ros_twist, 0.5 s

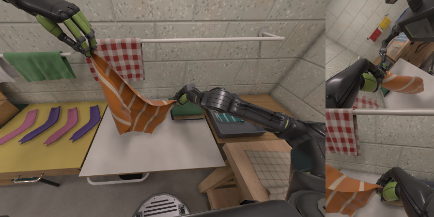R 494 -127 226, 26 55 -80, 96 -20 18, 0, tips 15 43 123, 21 57 125, 4 54 124, -13 51 122, -28 53 109. L 462 158 480, 7 -28 -96, 31 92 -25, 0, tips 15 -48 121, 22 -55 125, 4 -57 124, -12 -52 121, -28 -54 109. Base. Head -8 45. Camera 104 -12 587, 70 -10 -71, -14 -99 0

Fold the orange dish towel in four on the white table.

right_twist: {linear: {x: -0.035, y: -0.040, z: 0.081}, angular: {x: -0.42, y: 0.08, z: 0.03}}
right_gripper: {position: 0.000}
right_thumb: {thumb_x: 0.000, thumb_y: 0.000, thumb_z: 0.000}
right_index: {index_x: 0.000, index_y: 0.000, index_z: 0.000}
right_middle: {middle_x: 0.000, middle_y: 0.000, middle_z: 0.000}
right_ring: {ring_x: 0.000, ring_y: 0.000, ring_z: 0.000}
right_little: {little_x: 0.000, little_y: 0.000, little_z: 0.000}
left_twist: {linear: {x: 0.009, y: 0.075, z: -0.086}, angular: {x: 0.00, y: 0.12, z: 0.19}}
left_gripper: {position: 0.000}
left_thumb: {thumb_x: 0.000, thumb_y: 0.000, thumb_z: 0.000}
left_index: {index_x: 0.000, index_y: 0.000, index_z: 0.000}
left_middle: {middle_x: 0.000, middle_y: 0.000, middle_z: 0.000}
left_ring: {ring_x: 0.000, ring_y: 0.000, ring_z: 0.000}
left_little: {little_x: 0.000, little_y: 0.000, little_z: 0.000}
cmd_vel: {linear: {x: 0.000, y: 0.000}, angular: {z: 0.000}}
head: {pan: 0.00, tilt: 0.00}
